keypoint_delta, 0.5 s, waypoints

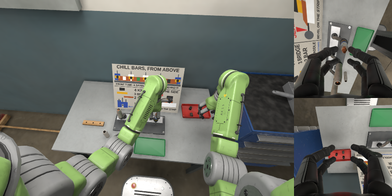R 316 625 332, 0 100 0, -100 0 8, 39, tips 18 -27 146, 18 28 146, -18 28 147, -18 -27 146. L 37 684 370, 0 100 0, 8 0 -100, 23, tips 19 20 146, 18 -19 146, -18 -19 146, -18 20 146. Base. Head 5 55. Camera 1666, 0 82 57, 100 0 0

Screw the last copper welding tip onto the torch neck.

R500500500504500500495500500t500501500i500500500m500500500r500500500 L499501497499500523502500477t500485494i500522492m500521492r500479492 B500500500 E500500
